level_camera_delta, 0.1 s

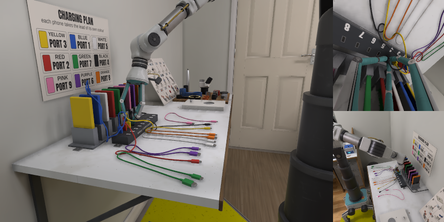R -135 239 782, -15 95 -29, -24 -32 -92, 0, tips 0 -10 195, 3 4 200, -2 3 201. Base. Camera 286, 0 25 97, 100 2 0

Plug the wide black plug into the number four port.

R503509500500500499574t500532486i452471465m550469463 B500500500
